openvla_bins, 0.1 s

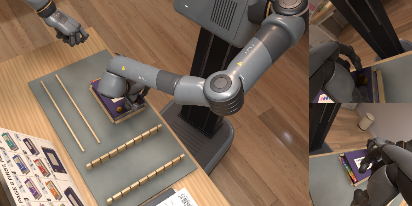R -289 -215 1228, -6 56 83, 93 33 -15, 18, tips 17 22 108, 26 70 109, 6 44 75, -13 40 66. L -67 -9 1261, -5 54 84, -57 67 -47, 18, tips 17 -22 108, 26 -70 109, 6 -43 74, -13 -41 66. Camera 1091, 6 -56 -83

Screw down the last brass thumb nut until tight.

128 128 128 128 128 128 48 128 128 128 128 128 128 128 128 128 128 128 128 128 128 128 129 121 118 49 128 128 128 128 128 128 128 128 128 128 128 128
